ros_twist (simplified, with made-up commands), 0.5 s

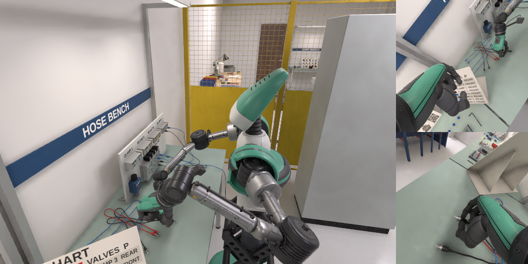R 387 178 58, -21 -1 -98, -5 100 0, 1, tips 17 35 106, 19 57 107, 6 45 63, -10 42 56, -22 42 51. L 290 483 380, 0 0 -100, -91 42 0, 10, tips 17 -29 107, 18 -65 108, 6 -44 74, -10 -40 66, -21 -39 60. Base. Camera 77 950 886, 18 -90 -40, -98 -20 -1

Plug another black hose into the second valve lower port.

right_twist: {linear: {x: 0.013, y: -0.003, z: 0.109}, angular: {x: 0.31, y: 0.19, z: 0.01}}
right_gripper: {position: 0.000}
right_thumb: {thumb_x: 0.000, thumb_y: 0.000, thumb_z: 0.000}
right_index: {index_x: 0.000, index_y: 0.000, index_z: 0.000}
right_middle: {middle_x: 0.000, middle_y: 0.000, middle_z: 0.000}
right_ring: {ring_x: 0.000, ring_y: 0.000, ring_z: 0.000}
right_little: {little_x: 0.000, little_y: 0.000, little_z: 0.000}
left_twist: {linear: {x: 0.000, y: 0.000, z: 0.000}, angular: {x: 0.00, y: 0.00, z: 0.00}}
left_gripper: {position: 0.010}
left_thumb: {thumb_x: 0.000, thumb_y: 0.000, thumb_z: 0.000}
left_index: {index_x: 0.000, index_y: 0.000, index_z: 0.000}
left_middle: {middle_x: 0.000, middle_y: 0.000, middle_z: 0.000}
left_ring: {ring_x: 0.000, ring_y: 0.000, ring_z: 0.000}
left_little: {little_x: 0.000, little_y: 0.000, little_z: 0.000}
cmd_vel: {linear: {x: 0.000, y: 0.000}, angular: {z: 0.000}}
